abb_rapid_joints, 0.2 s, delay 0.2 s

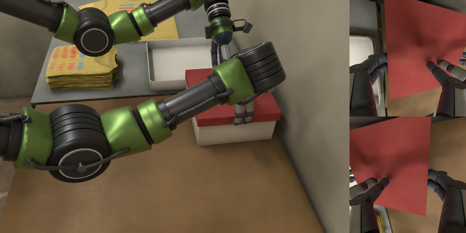R joints -14 54 54 53 -87 108, 744 71 108, 7 28 -96, 3 -96 -27, 80, tips 0 -49 146, 12 48 147, -12 48 146. L joints 10 50 61 61 -106 99, 741 204 109, 8 -29 -95, -1 -96 29, 81, tips 0 49 146, 12 -49 147, -12 -48 146. Torso joints 487. Base. Camera 527 -525 636, 8 73 -68, 99 -11 -1
T_ROB_R: MoveAbsJ [-14.2,53.7,54.3,52.7,-86.8,108.4], vmax, fine, tool0;
T_ROB_R: g_MoveTo 79.9;
T_ROB_R: Set_thumb [0.0,-48.9,145.7];
T_ROB_R: Set_index [11.5,48.1,146.6];
T_ROB_R: Set_middle [-11.5,48.1,146.5];
T_ROB_L: MoveAbsJ [10.3,50.3,60.6,60.6,-106.2,98.8], vmax, fine, tool0;
T_ROB_L: g_MoveTo 80.6;
T_ROB_L: Set_thumb [0.0,49.2,145.7];
T_ROB_L: Set_index [11.5,-48.5,146.9];
T_ROB_L: Set_middle [-11.5,-48.4,146.4];
Set_torso [487.2];
Set_base [0.0,0.0,0.0];

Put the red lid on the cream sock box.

T_ROB_R: MoveAbsJ [-14.4,53.0,52.8,53.3,-85.1,106.6], vmax, fine, tool0;
T_ROB_R: g_MoveTo 64.9;
T_ROB_R: Set_thumb [0.0,-49.6,145.6];
T_ROB_R: Set_index [11.5,37.6,146.6];
T_ROB_R: Set_middle [-11.5,37.7,146.4];
T_ROB_L: MoveAbsJ [10.2,49.4,59.3,60.5,-105.0,97.0], vmax, fine, tool0;
T_ROB_L: g_MoveTo 65.5;
T_ROB_L: Set_thumb [0.0,49.0,145.7];
T_ROB_L: Set_index [11.5,-37.5,146.9];
T_ROB_L: Set_middle [-11.5,-37.7,146.4];
Set_base [0.1,0.0,0.0];
